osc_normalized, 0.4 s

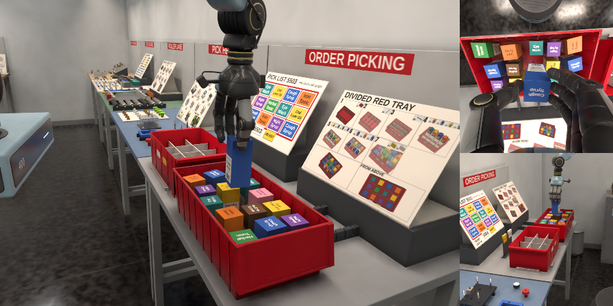R 624 38 285, 0 3 -100, -4 100 3, 47, tips 0 -35 175, 30 28 177, 0 35 178, -30 35 178. Base. Camera 380 -726 508, 27 91 -31, 96 -28 2

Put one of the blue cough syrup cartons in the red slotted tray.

[-0.108, 0.540, 0.065, 0.007, 0.037, -0.704, 0.58, 0.000, 0.000, 0.000, 0.000, 0.000, 0.000, 0.000, 0.000, 0.000, 0.000, 0.000, 0.000, 0.000, 0.000, 0.000]
